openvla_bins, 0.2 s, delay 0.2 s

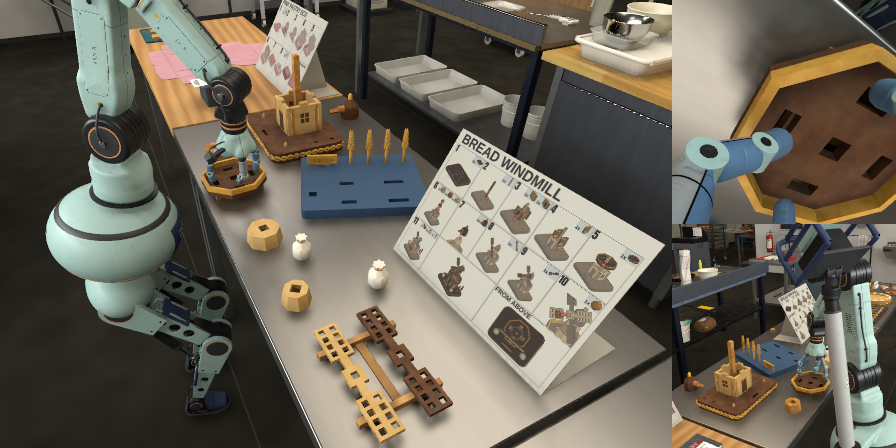R -249 -116 1191, -6 73 68, -49 -62 62, 75, tips 0 -3 144, 58 34 147, -58 34 147. Base. Camera 690, 0 -79 -61

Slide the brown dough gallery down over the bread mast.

128 130 130 128 128 128 136 128 128 128 128 128 128 128 128 128 128 128 128
